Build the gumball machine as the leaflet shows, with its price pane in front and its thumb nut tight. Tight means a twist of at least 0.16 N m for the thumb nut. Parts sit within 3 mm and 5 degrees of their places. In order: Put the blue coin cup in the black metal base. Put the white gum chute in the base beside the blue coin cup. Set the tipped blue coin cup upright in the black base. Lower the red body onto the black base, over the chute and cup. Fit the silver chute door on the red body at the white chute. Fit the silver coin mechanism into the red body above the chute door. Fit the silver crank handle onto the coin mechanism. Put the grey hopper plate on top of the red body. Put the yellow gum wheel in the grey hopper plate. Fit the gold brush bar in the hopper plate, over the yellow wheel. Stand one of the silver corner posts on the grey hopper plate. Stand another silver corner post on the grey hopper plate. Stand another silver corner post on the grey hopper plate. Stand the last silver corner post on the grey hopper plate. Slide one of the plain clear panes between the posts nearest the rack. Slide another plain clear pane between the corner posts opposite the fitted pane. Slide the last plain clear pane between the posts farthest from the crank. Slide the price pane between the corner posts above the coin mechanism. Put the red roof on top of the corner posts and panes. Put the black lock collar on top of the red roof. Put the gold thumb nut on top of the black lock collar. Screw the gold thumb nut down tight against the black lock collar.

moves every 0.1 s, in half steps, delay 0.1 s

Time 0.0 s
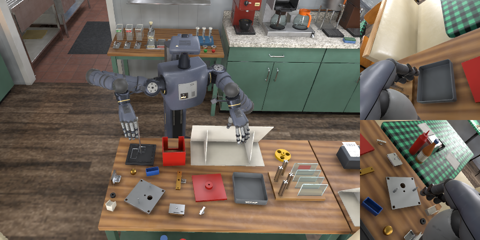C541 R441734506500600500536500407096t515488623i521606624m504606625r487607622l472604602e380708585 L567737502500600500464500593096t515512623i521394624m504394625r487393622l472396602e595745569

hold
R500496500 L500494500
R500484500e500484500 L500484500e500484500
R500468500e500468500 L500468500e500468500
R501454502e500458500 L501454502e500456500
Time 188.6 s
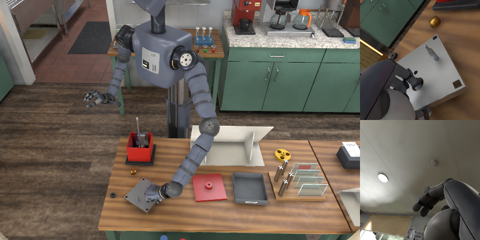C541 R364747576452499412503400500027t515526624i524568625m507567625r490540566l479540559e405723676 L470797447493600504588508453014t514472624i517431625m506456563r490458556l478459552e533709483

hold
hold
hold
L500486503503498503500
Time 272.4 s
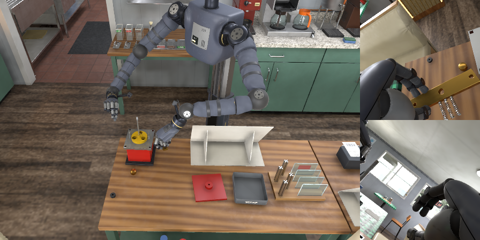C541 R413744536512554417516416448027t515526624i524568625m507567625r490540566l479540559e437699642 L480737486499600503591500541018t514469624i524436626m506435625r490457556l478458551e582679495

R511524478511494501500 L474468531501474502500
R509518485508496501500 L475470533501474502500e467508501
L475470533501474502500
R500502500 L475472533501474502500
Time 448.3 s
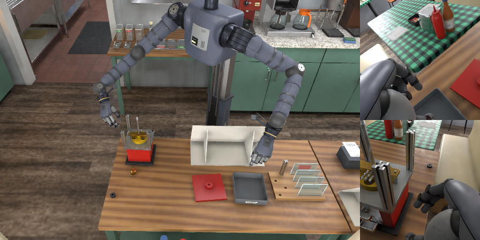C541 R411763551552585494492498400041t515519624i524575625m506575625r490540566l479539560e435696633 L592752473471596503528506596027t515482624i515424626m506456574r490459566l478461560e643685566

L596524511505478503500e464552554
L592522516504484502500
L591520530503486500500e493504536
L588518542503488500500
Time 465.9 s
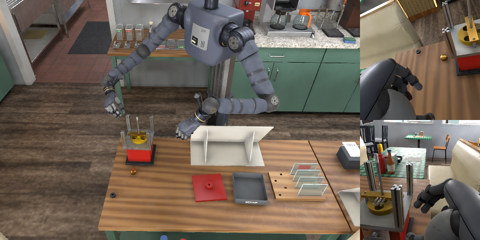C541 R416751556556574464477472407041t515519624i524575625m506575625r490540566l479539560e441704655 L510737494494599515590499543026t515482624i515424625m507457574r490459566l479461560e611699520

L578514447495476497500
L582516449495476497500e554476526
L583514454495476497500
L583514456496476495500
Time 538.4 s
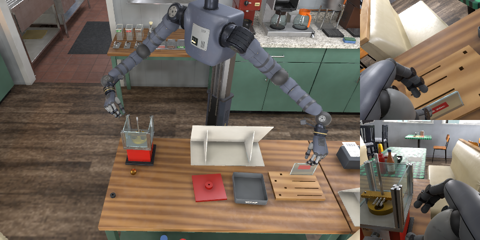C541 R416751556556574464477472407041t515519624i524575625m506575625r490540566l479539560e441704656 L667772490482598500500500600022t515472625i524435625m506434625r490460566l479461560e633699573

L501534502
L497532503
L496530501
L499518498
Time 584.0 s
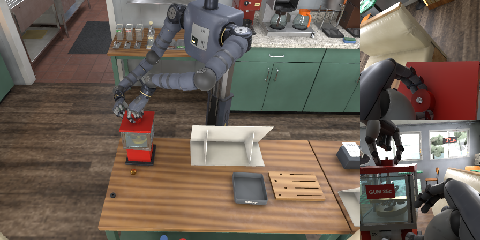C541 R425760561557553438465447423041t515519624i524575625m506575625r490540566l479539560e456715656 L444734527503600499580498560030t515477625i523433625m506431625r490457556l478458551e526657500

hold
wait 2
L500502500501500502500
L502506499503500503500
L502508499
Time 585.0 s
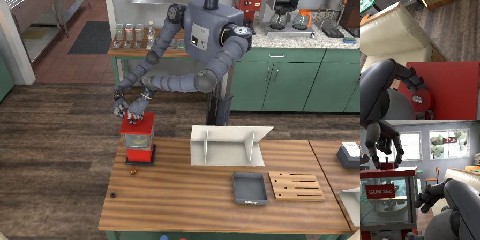C541 R425760561557553438465447423041t515519624i524575625m506575625r490540566l479539560e456715656 L444737527501600501580499560030t515477625i523433625m506431625r490457556l478458551e526659500

L502504499
hold
L501502502
hold
hold
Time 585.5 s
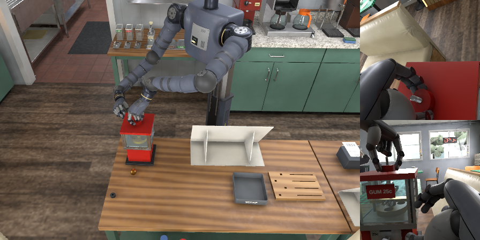C541 R425760561557553437465447423041t515519624i524575625m506575625r490540566l479539560e456715656 L444738527501600501580499560030t515477625i523433625m506431625r490457556l478458551e526659500

L502500499
L502502499t503476493i499511497m499513495
Lt501492498i500504499m500504498
Lt500501500i500499500m500499500
Lt500502500i499498500m500498500
Lt500503500i499497500m500497500
Lt500504500i500496500m500496500
Lt500511500i500487500m500488500r500500503l501502502
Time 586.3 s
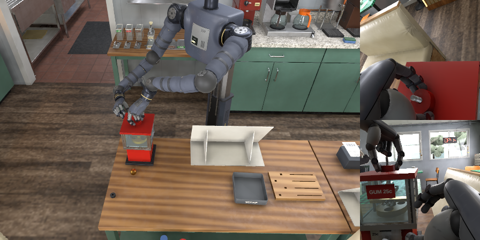C541 R425760561557553437465447423041t515519624i524575625m506575625r490540566l479539560e456715656 L444738527501600501580499560036t515480625i523430625m506428625r490457556l478458551e526659500

Li500483500m500488500r500501504l501503503
L500500500i500482499m500492500r500502507l500502505
Lt500502500i500488499m500496500l500501504e496494501
Li500496500r500500504
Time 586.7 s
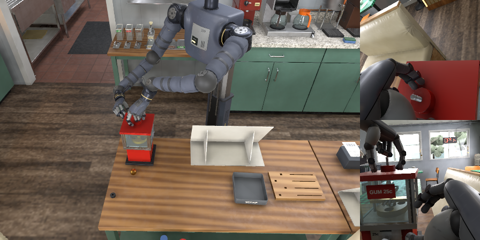C541 R425760561557553437465447423041t515519624i524575625m506575625r490540566l479539560e456715656 L444738527501600501580499560061t515490625i523412625m506417625r490459561l478461555e526659500

Li500504501r500500502l501500502
Li500506501r500500502
Li500506501l500500502
Li500503500
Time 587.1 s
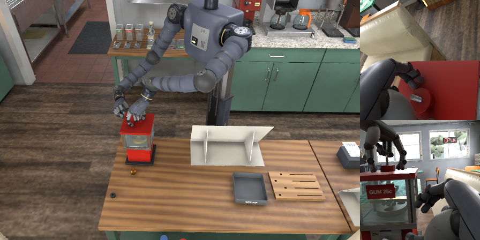C541 R425760561557553438465447423041t515519624i524575625m506575625r490540566l479539560e456715656 L444738527501600500580499560060t515490625i524415626m506416625r490459565l479461558e526659500

Li500503500m500501501r500501501l500500502
Lm500501500
hold
hold
L500502500i500499500
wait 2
L500488500
L500474500
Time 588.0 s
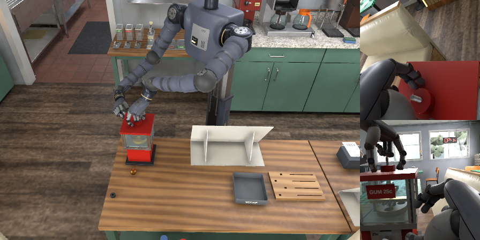C541 R425760561557553437465447423041t515519624i524575625m506575625r490540566l479539560e456715656 L444738527501600501580499560059t515490625i523417626m506416625r490460566l479461560e526658500

L500466500
L502466499
L502460493
L506454485e513466487
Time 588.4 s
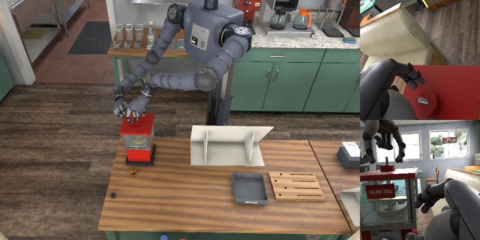C541 R425760561557553437465447423041t515519624i524575625m506575625r490540566l479539560e456715656 L444730527501600501580499560059t515490625i524416626m506416625r490460566l479461560e527654498

L521450462500498500500
L535452438498496501500
L544464424498494501500e565472466
L548478416501494502500
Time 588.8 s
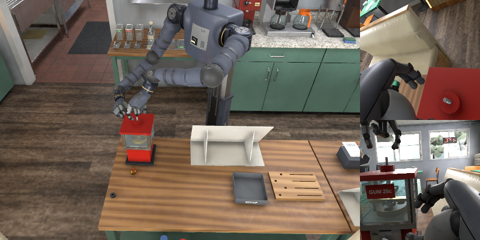C541 R424760561557553437465447423041t515519624i524575625m506575625r490540566l479539560e456716656 L449720517500600500579500562059t515490625i524416626m506416625r490460566l479461560e538647492

L548486413500494500500
L548492413500496500500e569486478
L549498414500496500500
R500500500 L551502413500496500500
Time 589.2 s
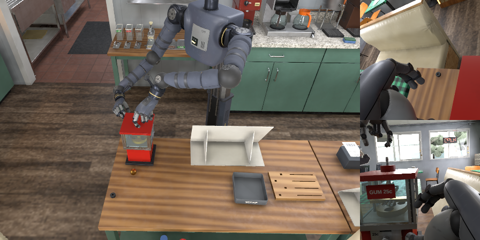C541 R425760561557553438465447423041t515519624i524575625m506575625r490540566l479539560e456716657 L460717497500600500576500565059t515490625i524416626m506416625r490460566l479461560e554644486

L552502415500496500500e564496490
L553504416500494500500
L552506417
L552512415500496500500e550500498
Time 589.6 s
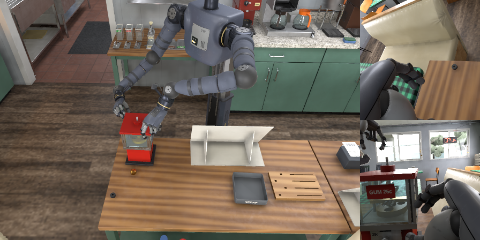C541 R425760561557553437465447423041t515519624i524575625m506575625r490540566l479539560e456715656 L472718478500600500574500568059t515490625i524416626m506416625r490460566l479461560e568644485

L549512414500494500500
L547512418
L538512436500496500500
L526510456
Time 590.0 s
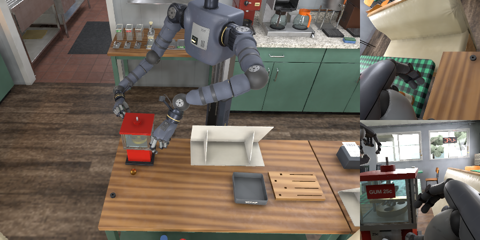C541 R425760561557553437465447423041t515519624i524575625m506575625r490540566l479539560e456715656 L482721460500600500572500570059t515490625i524416626m506416625r490460566l479461560e576645485

L512506477
hold
hold
hold
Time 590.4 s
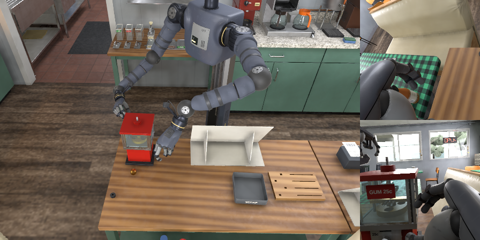C541 R425760561557553438465447423041t515519624i524575625m506575625r490540566l479539560e456715656 L485722456500600500571500570059t515490625i524416626m506416625r490460566l479461560e577645485

hold
Lt500502500i499497500m500505499
Lt500509501i497489501m499521490
Lt500517500i494482500m499534472
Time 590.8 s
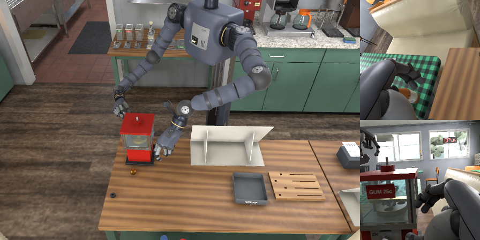C541 R425760561557553438465447423041t515519624i524575625m506575625r490540566l479539560e456715656 L485722456500600500571500571060t515492625i522412626m506423623r490460566l479461560e577645485

Lt500519498i494482498m500533457
Lt500514497i494489497m501518463
Lt500507498m501507477
Lm500501492
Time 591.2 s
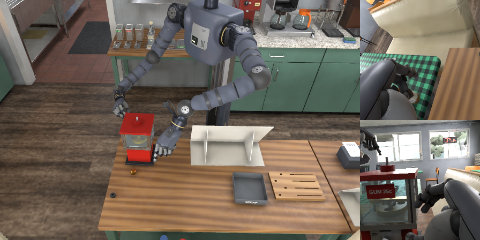C541 R425760561557553438465447423041t515519624i524575625m506575625r490540566l479539560e456715656 L484722456500600500571500570071t515511623i515396624m506456578r490460566l479461560e577645485

Lm500501496
Li500498499
hold
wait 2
B504500493
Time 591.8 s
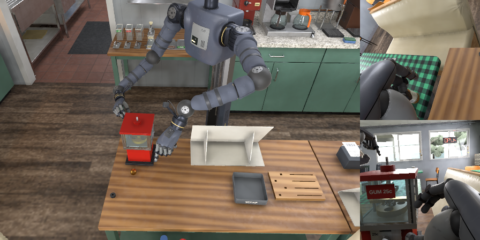C541 R425760561557553438465447423041t515519624i524575625m506575625r490540566l479539560e456715656 L484722456500600500571500570070t515512623i515399625m506457574r490460566l479461560e577645485

B514500478
R497502500 B526499459
R492506499499500498500 L488506497 B535498444
B539498438
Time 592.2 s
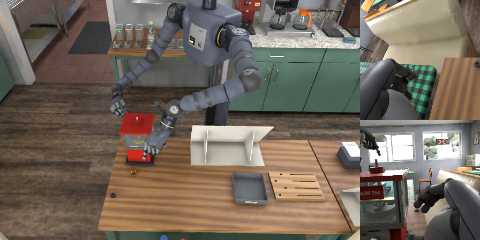C541 R412759568550553432458446427041t515519624i524575625m506575625r490540566l479539560e452715658 L461722457499600500578501563070t515512623i515399625m506457574r490460566l479461560e555645476

B537498441
R500498503 B530498450
B520499466
B508499486
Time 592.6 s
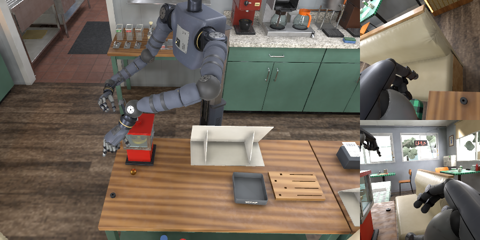C541 R394761579541552425447447434041t515519624i524575625m506575625r490540566l479539560e448715663 L425723463501600500586499551070t515512623i515399625m506457574r490460566l479461560e523645468

R510494497 L514494499
R507496497
hold
hold
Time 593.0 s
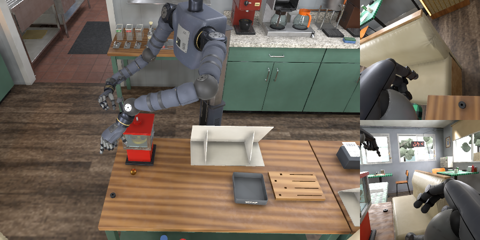C541 R395760580540553425447446434041t515519624i524575625m506575625r490540566l479539560e448715663 L427722463500600500586500551070t515512623i515399625m506457574r490460566l479461560e523645468

hold
hold
hold
hold
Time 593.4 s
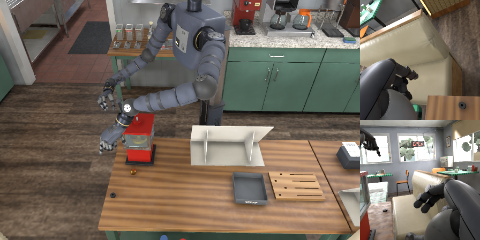C541 R394760580540553425447446434041t515519624i524575625m506575625r490540566l479539560e448715663 L426722463500600500586500551070t515512623i515399625m506457574r490460566l479461560e523645468

hold
B500500500
hold
hold
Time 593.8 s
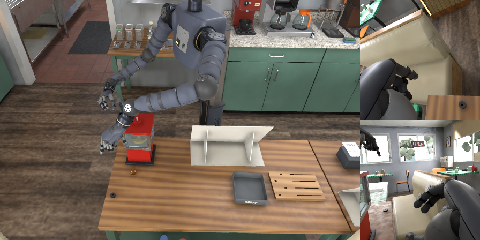C541 R394760579540553425447446434041t515519624i524575625m506575625r490540566l479539560e448715663 L427722463500600500586500551070t515512623i515399625m506457574r490460566l479461560e523645468

hold
R503506500e500508500 L503506500e500508500
R500522500e500522500 L500522500e500522500
R500536500e500536500 L500536500e500536500
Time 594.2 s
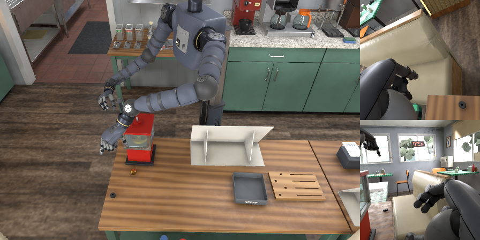C541 R395762580540553425447446434041t515519624i524575625m506575625r490540566l479539560e448717663 L427724463500600500586500551070t515512623i515399625m506457574r490460566l479461560e523648468

R499546498e499540496 L497546500e498542501
R500552500e497540490 L500552500e497546500
R500546500e498538494 L500546500e498542501
R500538500e499538498 L502538499e500538500
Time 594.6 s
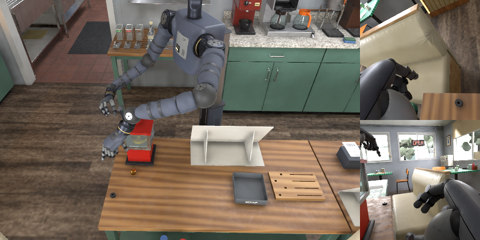C541 R394773580540553425447446434041t515519624i524575625m506575625r490540566l479539560e448726662 L426735463500600500586500551070t515512623i515399625m506457574r490460566l479461560e523657468

R500534500e500538503 L500534500e502536499
R500538500e501540502 L500536500e500538500
R501542502e501542502 L500540500e500540500
R500540500e501542502 L500540500e500542500
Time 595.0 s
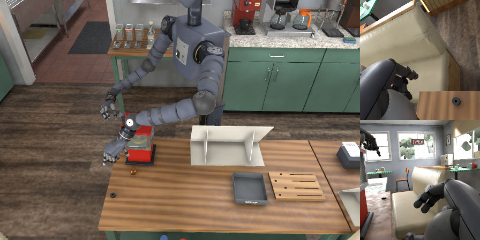C541 R395782580540553425447446434041t515519624i524575625m506575625r490540566l479539560e448734662 L427744463500600500586500551070t515512623i515399625m506457574r490460566l479461560e523666468

R500540500e500542500 L500540500e500542500
R500536500e500540503 L501536502e502540499
R500526500e503540510 L501526502e504534499
L500510500
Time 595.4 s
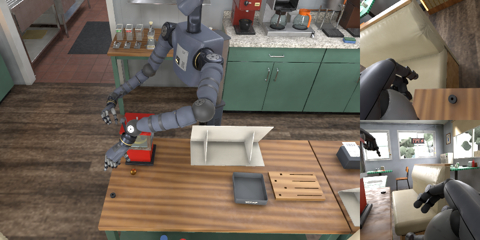C541 R395789579540553425447446434041t515519624i524575625m506575625r490540566l479539560e448743663 L427751463500600500586500551070t515512623i515399625m506457574r490460566l479461560e523674468

hold
hold
hold
hold
R500502500 L500502500
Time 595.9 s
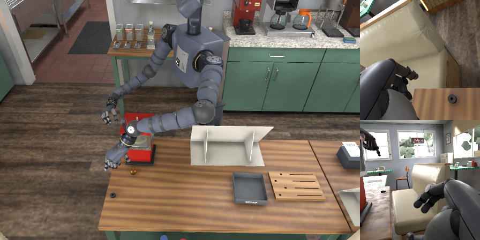C541 R394789580540553425447446434041t515519624i524575625m506575625r490540566l479539560e448744663 L427751463500600500586500551070t515512623i515399625m506457574r490460566l479461560e523675468

hold
hold
hold
hold
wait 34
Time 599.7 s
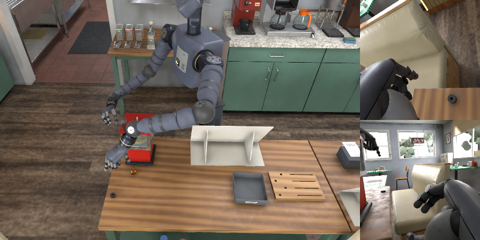C541 R394789580540553425447446434041t515519624i524575625m506575625r490540566l479539560e448744663 L427752463500600500586500551070t515512623i515399625m506457574r490460566l479461560e523675468

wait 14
R499480486500498500500 L493514498t500490501i500504500
R499460470501494502500 L487530493t500484501i500511500
R499442454503490503500 L477552488t500484498
R502432439501488504500 L472568484500502500500t500488493
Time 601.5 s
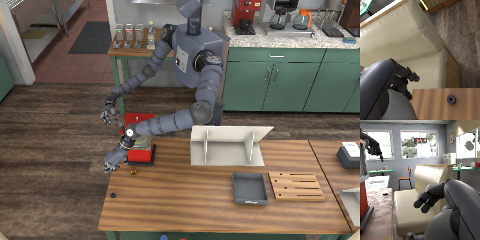C541 R394782574542554427451446432041t515519624i524575625m506575625r490540566l479539560e446743663 L424758461500600500586500551050t515498624i515410626m506457574r490460566l479461560e519678469

R507432433502486506500 L475574484t501488485i500507489
R511436430502486506500 L479574486t501490485i501511482e460536517
R515440426503486503500 L484574490t501489489i501511484
R519444421503486503500e466480461 L487574493t500495495i501508491
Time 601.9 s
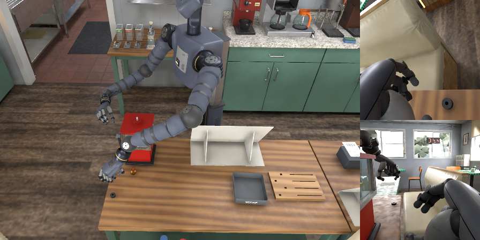C541 R397768558548557433460446426041t515519624i524575625m506575625r490540566l479539560e440741658 L419775458500600501587499550030t516484608i516422610m506457574r490460566l479461560e510687473

R526448420502484506500 L487576493498502501500i500503498
R537454422502484506500 L488576492t500498499i500500499
R549462427502486506500 L494576492t500496499i500501499m500500499r500500499l500500499
R557468434502486506500 L497574493t500499500i500502500m501500500r500499500l501500500
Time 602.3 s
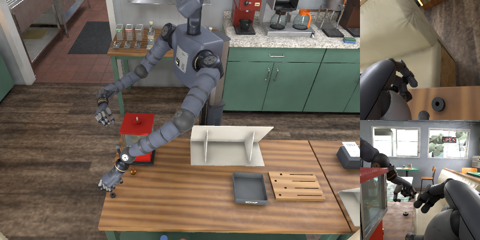C541 R405758541553560440472446421041t515519624i524575625m506575625r490540566l479539560e435737648 L416792457500600500587500549025t516480606i516424607m506457574r490460566l479461560e502697479

R550478444501490504500 L496560495t500499500i500504500m500500499r500500499l500500499
R536488458501494502500 L496542498t501495499i501507498m500500497r500500497l500500498
R519496479501496502500 L497522500t500501500i500499500m500500501r500500501l500500501
Li500498501m500500501r500500501l500500501
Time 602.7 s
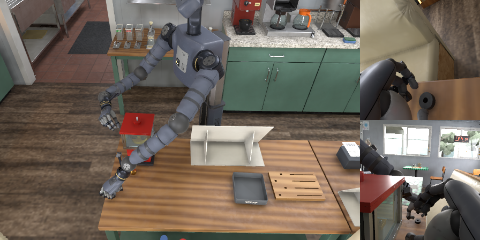C541 R413755532555562444478447418041t515519624i524575625m506575625r490540566l479539560e435737642 L416802456500600500587500549019t517477606i517430606m506457572r490460564l479461558e498705485

hold
hold
R500500500
hold
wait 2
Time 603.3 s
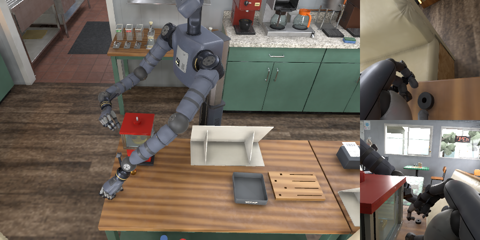C541 R413755532555562444478447418041t515519624i524575625m506575625r490540566l479539560e435737642 L416802456500600500587500549024t516480606i517426608m506457574r490460566l479461560e498705485

L500498500
hold
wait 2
L501504504
L501510507
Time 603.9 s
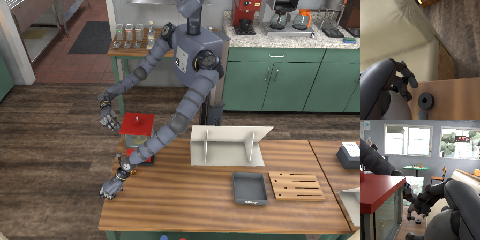C541 R413755532555562444478447418041t515519624i524575625m506575625r490540566l479539560e435737642 L416802456500600500587500549024t516480606i517426608m506457574r490460566l479461560e498705485

L499514506
L498514501e488506510
L500512500
L502508499
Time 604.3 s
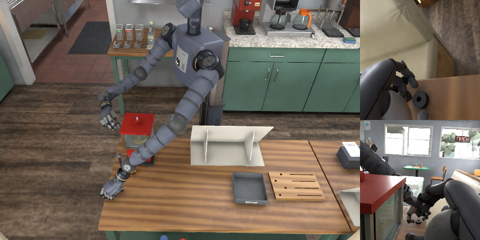C541 R413755532555562444478447418041t515519624i524575625m506575625r490540566l479539560e435737642 L416805457500600500587500549024t516480606i517426608m506457574r490460566l479461560e496707487

L503506500
L501506502
hold
hold
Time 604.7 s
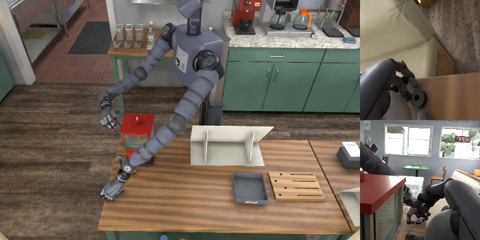C541 R413755532555562444478447418041t515519624i524575625m506575625r490540566l479539560e435737642 L416806457500600500587500549024t516480606i517426608m506457574r490460566l479461560e496708488

hold
hold
L500502500
hold
hold
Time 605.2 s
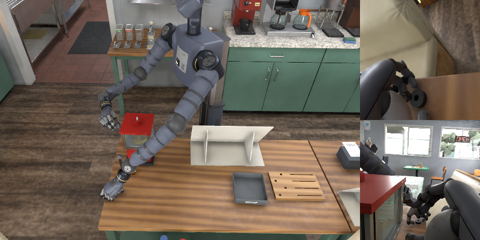C541 R413755532555562444478447418041t515519624i524575625m506575625r490540566l479539560e435737642 L416806457500600500587500549024t516480606i517427608m506457574r490460566l479461560e496708488

Lt500497500i500504500
Lt500496500i500505500
Lt501496500
Lt501496500i501505500
Li501505500
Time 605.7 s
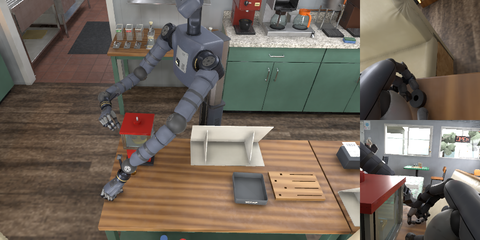C541 R413755532555562444478447418041t515519624i524575625m506575625r490540566l479539560e435737642 L416806457500600500587500549017t517476606i517432607m506457574r490460566l479461560e496708488

hold
Lt500498500i500505500
Lt500497500i500505500
Lt500500499i500501500
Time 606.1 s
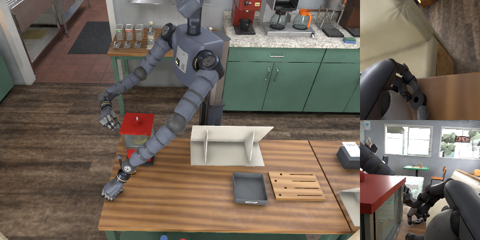C541 R413755532555562444478447418041t515519624i524575625m506575625r490540566l479539560e435737642 L416806457500600500587500549013t517474607i518436608m506457574r490460566l479461560e496708488

Lt500497498i500503498m500500498r500500498l500499498
Lm500500497r500500497l501500497
Lt500495499i501505498m500500497l501499497
Lt500496499m500500497r500500497l501499497
